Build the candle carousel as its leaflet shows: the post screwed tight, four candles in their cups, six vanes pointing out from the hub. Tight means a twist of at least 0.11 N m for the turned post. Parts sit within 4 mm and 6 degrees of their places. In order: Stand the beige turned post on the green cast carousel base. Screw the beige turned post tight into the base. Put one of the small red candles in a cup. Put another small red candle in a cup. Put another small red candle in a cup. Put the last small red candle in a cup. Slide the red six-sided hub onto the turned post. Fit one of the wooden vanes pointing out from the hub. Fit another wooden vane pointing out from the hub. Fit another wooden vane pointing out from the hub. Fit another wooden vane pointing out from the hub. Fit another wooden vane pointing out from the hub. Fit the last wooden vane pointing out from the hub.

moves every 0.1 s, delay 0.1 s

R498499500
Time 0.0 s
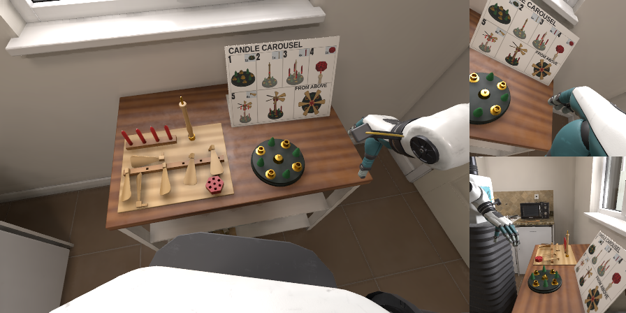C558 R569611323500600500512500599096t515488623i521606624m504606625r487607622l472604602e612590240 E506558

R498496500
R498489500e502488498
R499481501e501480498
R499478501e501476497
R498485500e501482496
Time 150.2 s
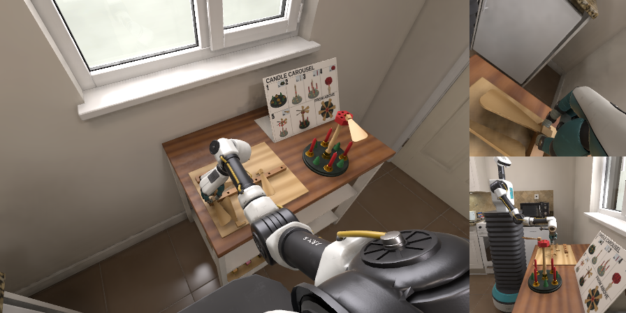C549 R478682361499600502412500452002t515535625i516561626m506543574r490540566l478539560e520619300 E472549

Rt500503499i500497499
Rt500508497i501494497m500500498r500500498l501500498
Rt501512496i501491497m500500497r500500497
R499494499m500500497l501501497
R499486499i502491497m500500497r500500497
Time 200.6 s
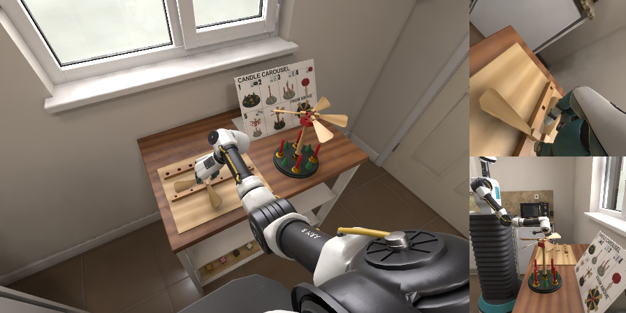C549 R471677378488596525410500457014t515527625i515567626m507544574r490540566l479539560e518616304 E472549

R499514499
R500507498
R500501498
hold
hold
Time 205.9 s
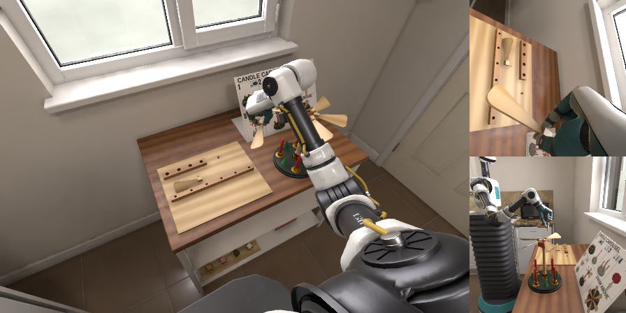C549 R522620396521593529405513528001t515536625i516558626m507545562r490542556l478542551e557607312 E472549

R562498524503526495500
R556499521503523495500
R548499517503520496500
R533499512503514497500
R520498508502509498500
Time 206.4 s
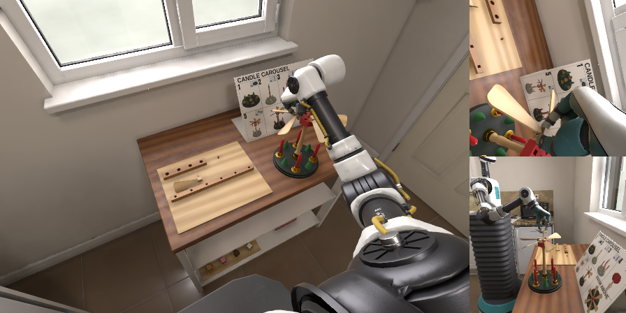C549 R553621407538590519427517566001t515536625i516558626m507545562r490542556l478542551e568601312 E472549

R508498503
R502498500
R499499499500500499500
hold
R499498498
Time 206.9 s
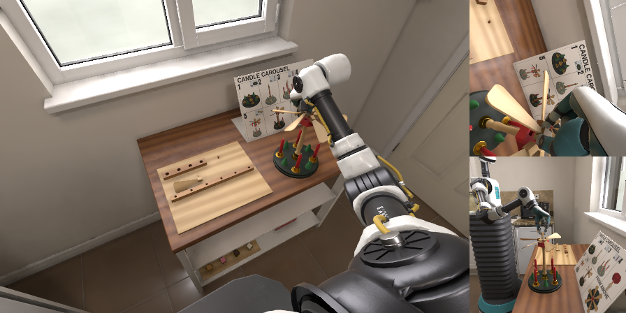C549 R559621410541589517433517572001t515536625i516558626m507545562r490542556l478542551e568600313 E472549

R499499498
R499501498
R499502498
R498502499500501500500
R498501499
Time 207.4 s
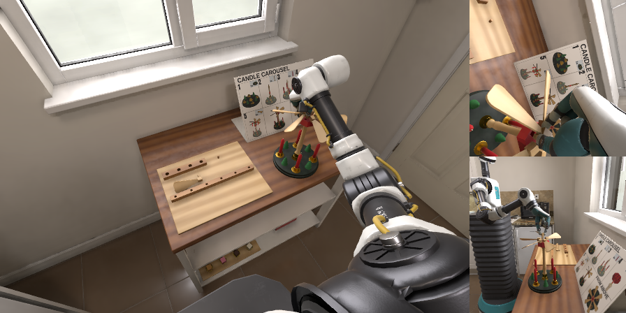C549 R559622410542589517433517572001t515536625i516558626m507545562r490542556l478542551e568600312 E472549

R498501499
R498500498
R497500498
R498498499501501503500
R501497499501503509500
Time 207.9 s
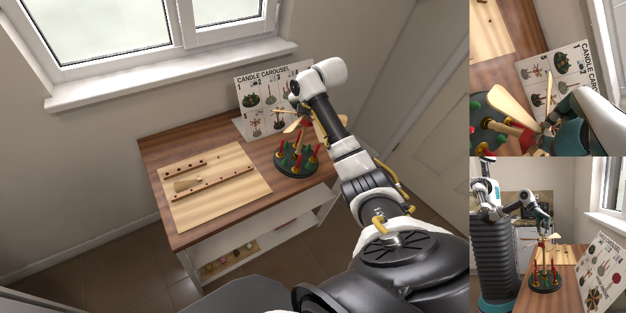C549 R558623410542589517433517572001t515536625i516558626m507545562r490542556l478542551e567601312 E472549

R505497499500504514500
R507498499500502516500
R506499498501499514500
R504499498501497511500
R502499498
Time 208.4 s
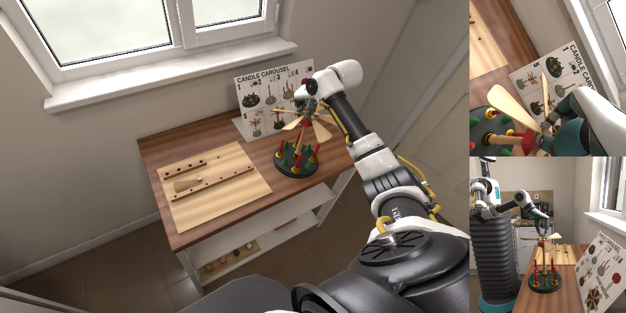C549 R559623410522596517433503575001t515536625i516558626m507545562r490542556l478542551e578596309 E472549

R500498498500499502500
hold
R499498499
hold
R500499499500500501500
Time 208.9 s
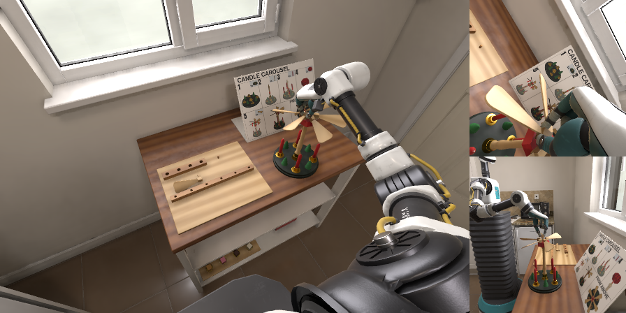C549 R560623410517597517432499573001t515536625i516558626m507545562r490542556l478542551e581593308 E472549

R500502499
R500505499499500502500
R499506499498500502500
R500505499498500502500
R500503499
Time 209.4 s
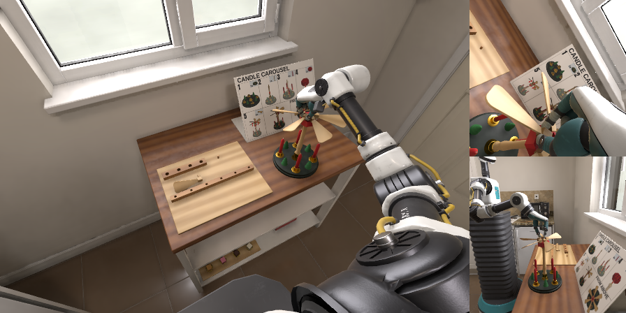C549 R560626410514598516432498573001t515536625i516558626m507545562r490542556l478542551e580594308 E472549

hold
hold
hold
Rt501506498i501494498
R500498499t500499500i500499500
Rt500498500i500502500
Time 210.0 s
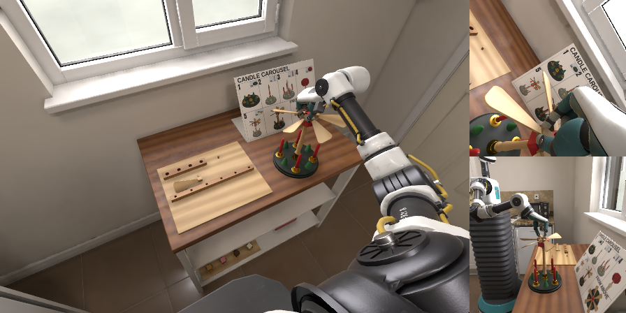C549 R560627410513598515432498573001t515536625i516558626m507545562r490542556l478542551e580594309 E472549

R500497499t500496500i499504500
R499492499t500495500i499506500m500500502r500499502l500499501
R499483498501500499500t500497500i499504500m500497504r501497503l500499504
R498468496503502494500m500500505r500499506l500499503
R493461492505505489500i500499500m500498506l501499505
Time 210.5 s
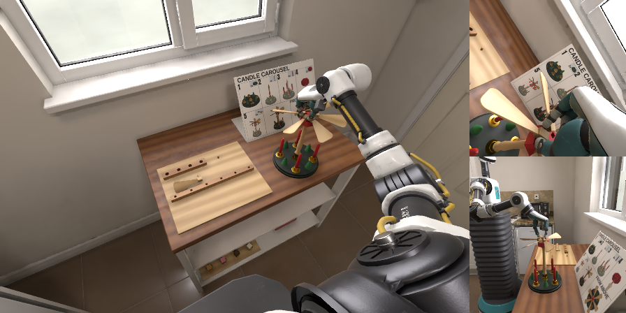C549 R560624410514598515432498573009t515530625i515563626m507544564r490541558l478541553e581593308 E472549

R472473484510508491500t500501500m499500507r500499503l501499504
R451495477515510496500r500500502l501499504
R442514473518510504500i500500499m499501504r500500502l500500502
R445525473518510511500r500500502l500500502
R453536472517512516500r500500502l500500501
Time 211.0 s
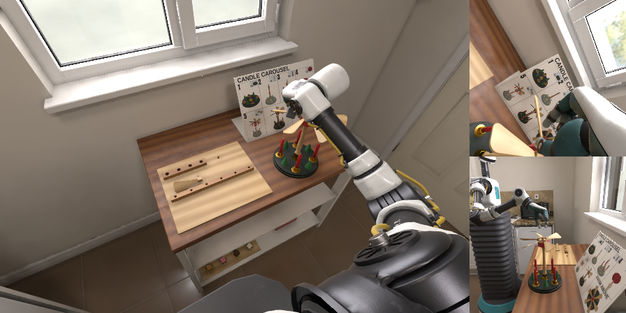C549 R544616402525591532443488581007t515531625i515563626m506543573r490540564l479539559e577604301 E472549

R461545472516515517500
R472554476513517512500
R481562481508517505500
R489568487502515497500
R494571492498513492500
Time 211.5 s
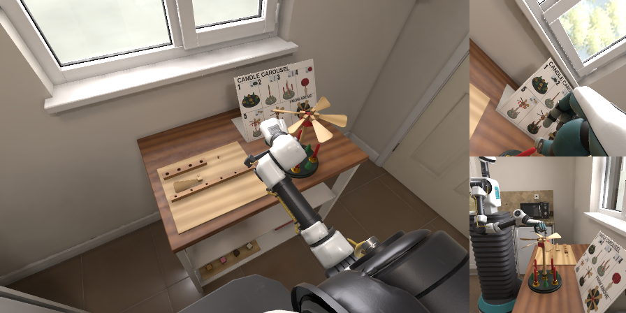C549 R527640391517586548471457586007t515531625i515563625m506544574r490540566l478539560e555628277 E472549

R497562497496510489500
R497553498495508489500
R497536499496505492500
R498522498498503495500
R499509499
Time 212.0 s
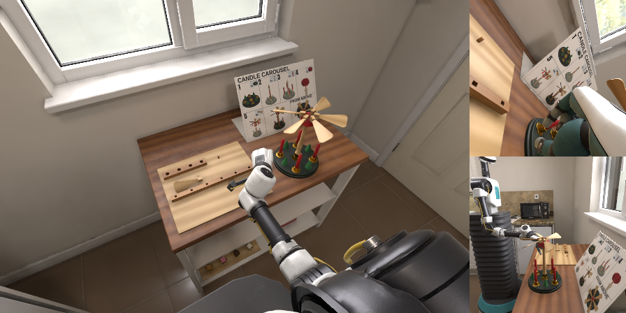C549 R526670389539584538481467592007t515531625i515563625m506544574r490540566l478539560e539631273 E472549

hold
R500498499500500500500
hold
hold
B500501504
B501504515
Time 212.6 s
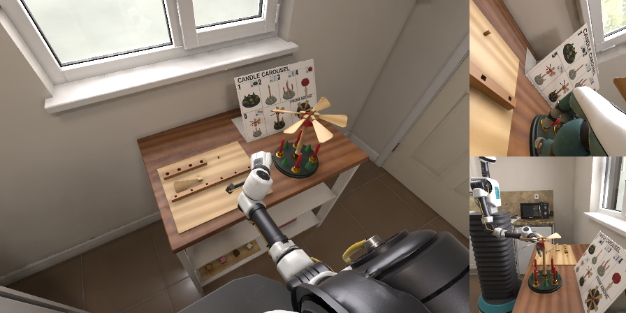C549 R526673389541583537481468593007t515531625i515563625m506544574r490540566l478539560e538631274 E472549

B502509530
B503513544
B504517556
B504520565
B504521569
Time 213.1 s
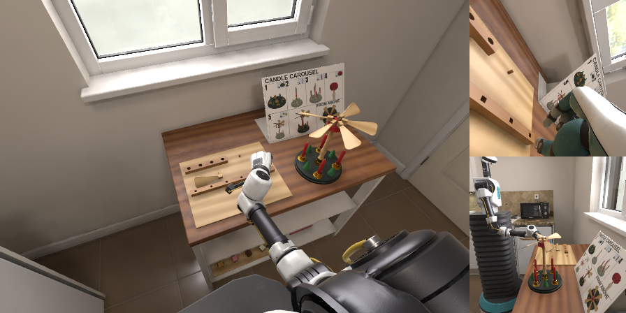C549 R525672388540583537481468593007t515531625i515563625m506544574r490540566l478539560e537631274 E472549

B504520569
B503519565
B503517557
B503514546
B502509532
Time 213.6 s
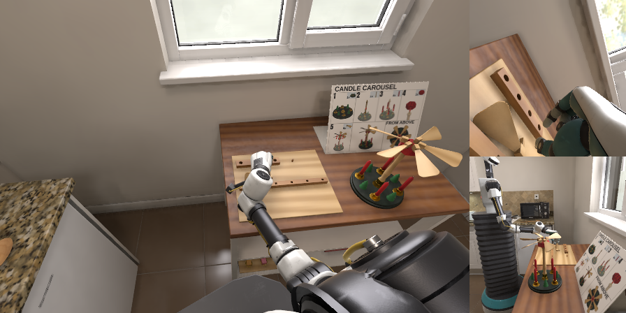C549 R526673389541583537481468593007t515531625i515563625m506544574r490540566l478539560e538631274 E472549

B501504515
R501498500500500500500
hold
R499498499
hold
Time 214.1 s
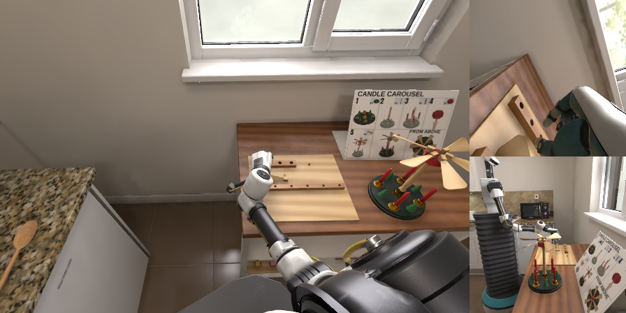C549 R526673389541583537481468593007t515531625i515563625m506544574r490540566l478539560e538631274 E472549

hold
hold
hold
hold
R500504499t500495499i500504500
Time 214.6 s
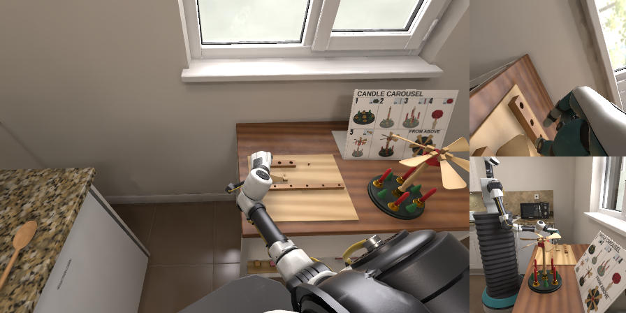C549 R526672389541583537481468593007t515531625i515563625m506544574r490540566l478539560e538631274 E472549

R500509500500501500500
R500515502t500496500
R499517506500501500500
R497516510
R495513513
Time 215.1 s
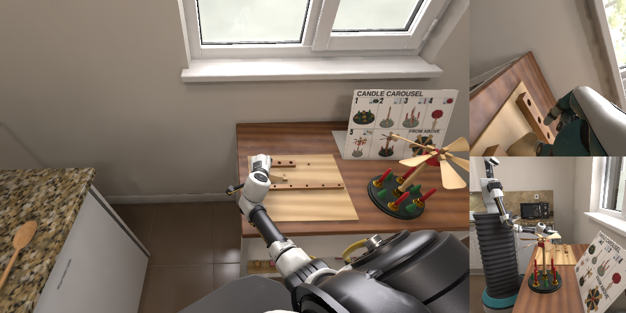C549 R526679390541583537482468593014t515526624i515566625m506544574r490540566l478539560e536631276 E472549

R494510511
R495506508
R497496504
R501485501
R514478496
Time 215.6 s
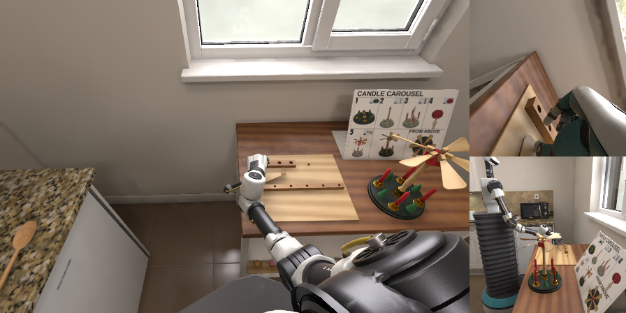C549 R524683395542583536482468593014t515526624i515567625m506544574r490540566l478539560e533629282 E472549

R530478491
R542484488
R546491488501499500500
R537496491
R522497495
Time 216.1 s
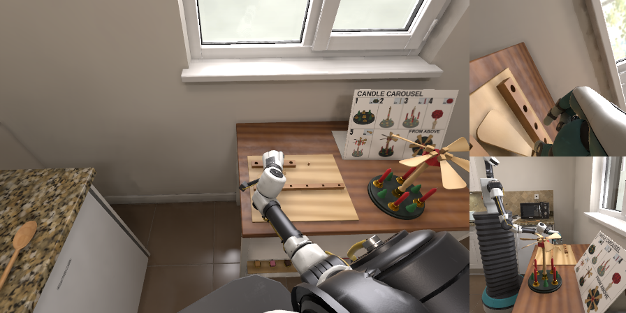C549 R540675391541583537482468593014t515526624i515567625m506544574r490540566l478539560e548629276 E472549

R510498498
hold
hold
hold
hold
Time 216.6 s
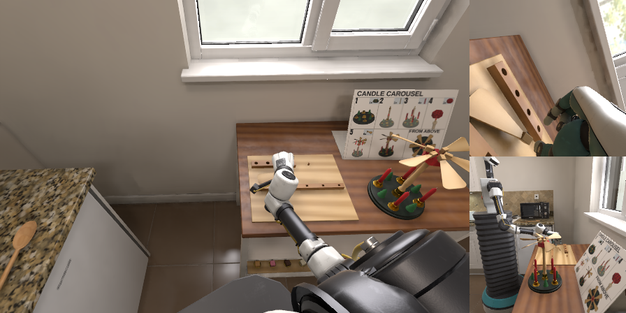C549 R546675390541583537482467593014t515526624i515567625m506544574r490540566l478539560e553629275 E472549

hold
R499503499
R499508499500499500500
R499513498
R499515498
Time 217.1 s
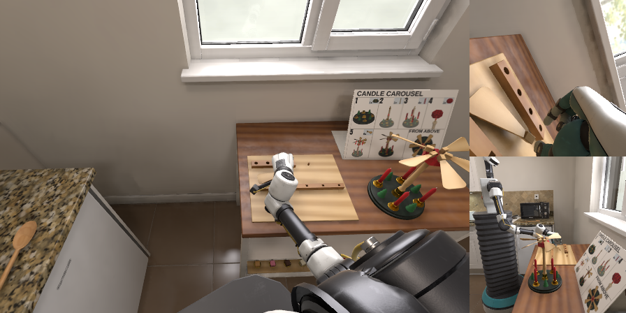C549 R546677390541583537481467593014t515526624i515567625m506544574r490540566l478539560e553629275 E472549

R499514498
R499511499
R499506499
hold
hold
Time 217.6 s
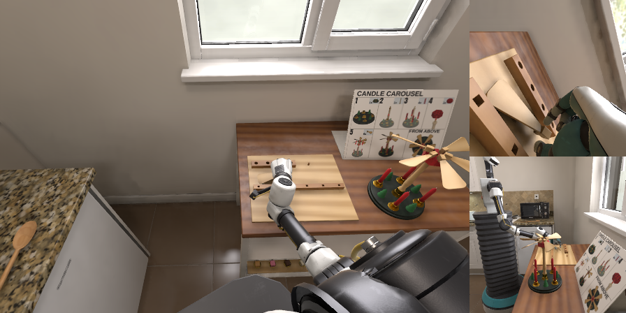C549 R546684389541583538481467593014t515526624i515567625m506544574r490540566l478539560e552629276 E472549

R499498502t500506500i500496500
R500498505
Rt500506500i500496500
Rt500505500i500496500
Rt500505500i500496500
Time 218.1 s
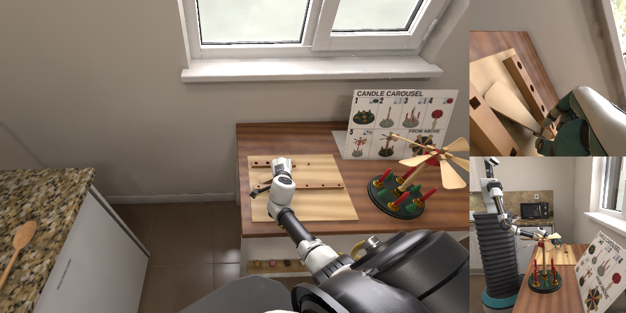C549 R546684391541583538481467593007t515532625i516563625m506544574r490540566l478539560e551628277 E472549

Rt500505500i500496500
Rt500505500i500495500
Rt500504499i500496499
R499499500t500507497i501492497m500500497r500501498l500500498
Rt501510496i502490496r500500497l501500497
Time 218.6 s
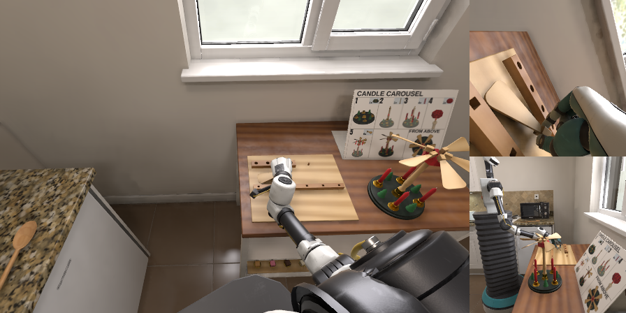C549 R546684391541583538481467593001t515536625i515560626m506544574r490540566l478539560e551629277 E472549

Rm500500497r500500497
Rt501511497i502490497m500500497r500500497l501501497
Rm500500497r500500497
R499497499m500500497l500500498
R499490499m500500497r500500497l500500498
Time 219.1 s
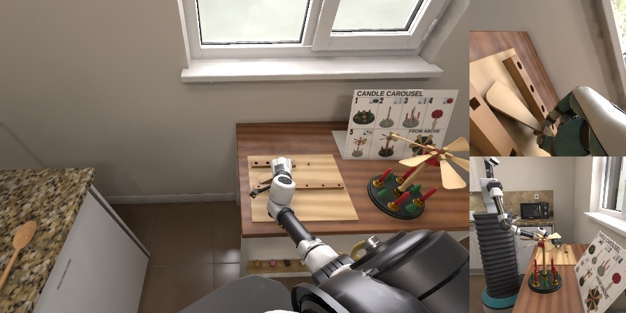C549 R546684391541583538481467593000t515537624i516559625m506544570r490540561l479540555e551628277 E472549

R499483499
R500478499i501489496m500500497r500501497l500501498
R500478499
R499485499m500500497l500501498
hold
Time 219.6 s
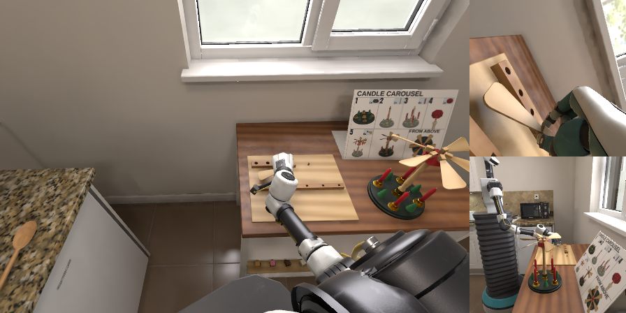C549 R546676391540583538481467593000t515537624i516559625m506544565r490541557l478541553e553628275 E472549

Rm500501498r500501499l500501499
hold
hold
Rt502510497r499502499
R500497500
R503494501500503501500
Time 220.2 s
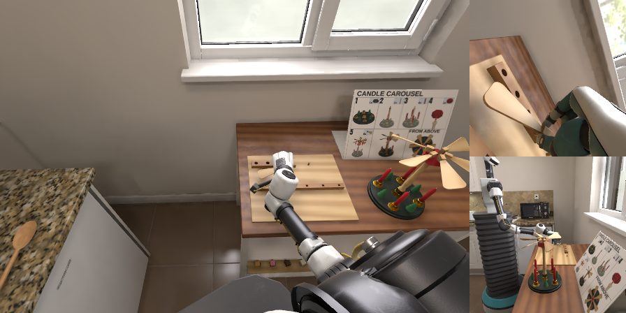C549 R546675391540583538481467593000t515537624i516559625m506545563r490543556l478542551e553628275 E472549

R506488502500507502500
R511477504500514505500
R515467506500520507500
R519460506499525509500
R522457506499529510500
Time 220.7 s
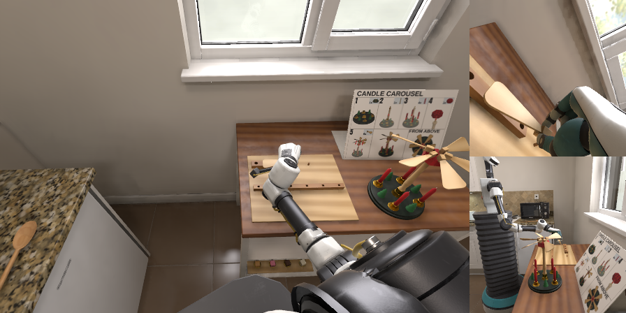C549 R551665392541587529505467594000t515537624i516559625m506545563r490543556l478542551e554627278 E472549

R524454507499531510500
R524456506498530509500
R525454506498530510500
R526455504499530510500
R527455504499530510500
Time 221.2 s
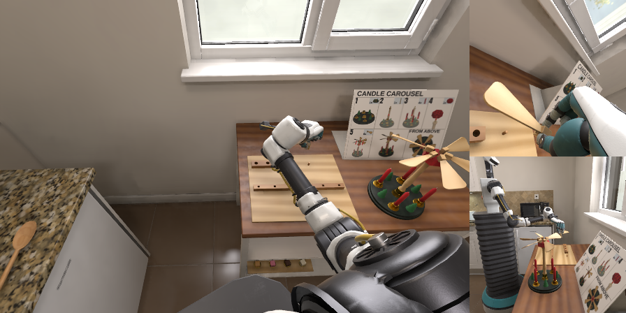C549 R564643395533594507557475578000t515537624i516559625m506545563r490543556l478542551e554621294 E472549

R528455505498530510500
R528453505499531510500
R526455504499530509500
R524457503499528509500
R521461502499524508500
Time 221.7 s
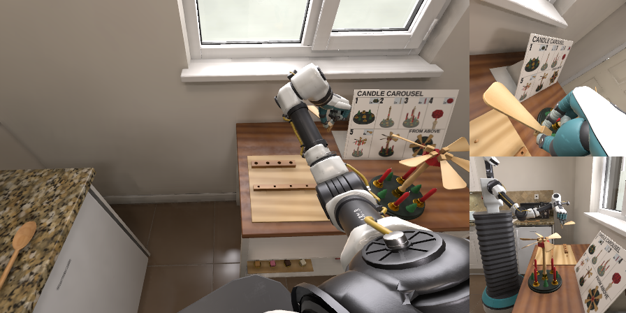C549 R577621397514599492592489537000t515537624i516559625m506545563r490543556l478542551e555606314 E472549

R515471501499517506500
R509481501499511503500
R504490500
R501495499
R500498498500500500500
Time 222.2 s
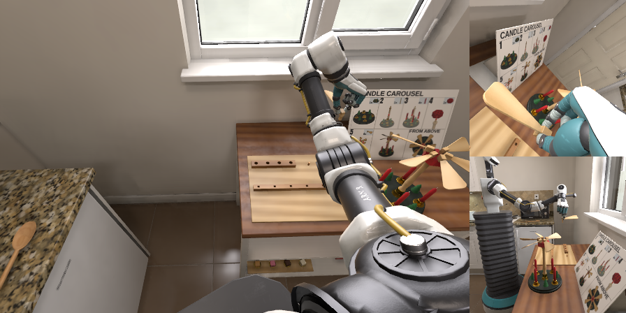C549 R583611398504599489599497515000t515537624i516559625m506545563r490543556l478542551e553593324 E472549

hold
hold
hold
B500499499
B502496491
B506489476
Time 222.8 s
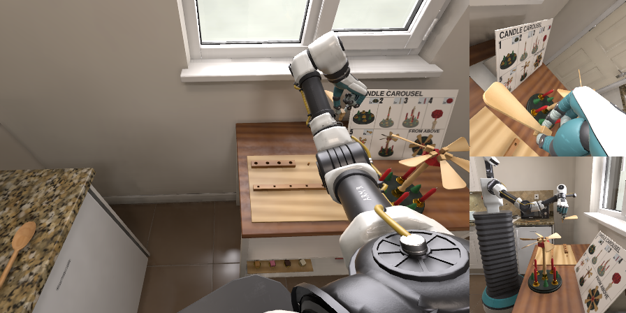C549 R583611398504599489599497515000t515537624i516559625m506545563r490543556l478542551e553593324 E472549

B509481459
B511474446
B513470438
B514468435
B514469437
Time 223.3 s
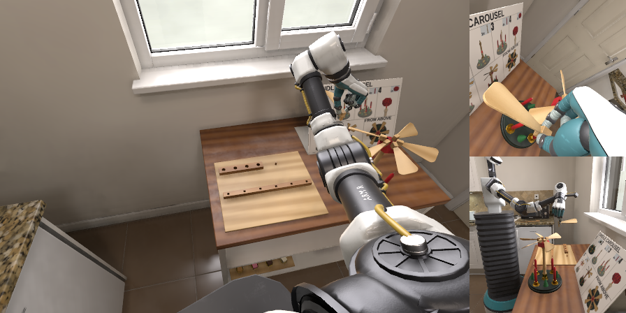C549 R584612398504599488599498515000t515537624i516559625m506545563r490543556l478542551e550592324 E472549

B512473444
B509479454
B506487471
B503494488
hold
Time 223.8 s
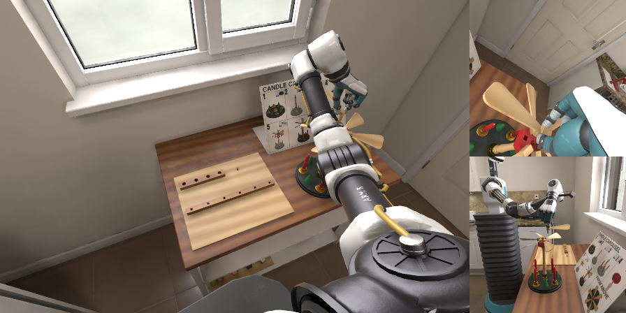C549 R582611397504599489599498515000t515537624i516559625m506545563r490543556l478542551e552593323 E472549

hold
hold
hold
hold
Rt500510497
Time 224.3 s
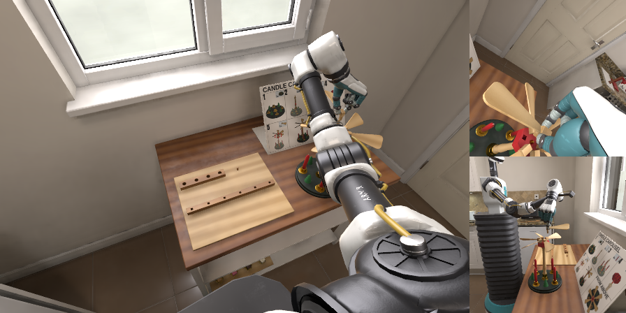C549 R583611398504599489599497515000t515537624i516559625m506545563r490543556l478542551e554593324 E472549

hold
hold
hold
hold
R501503498501501500500
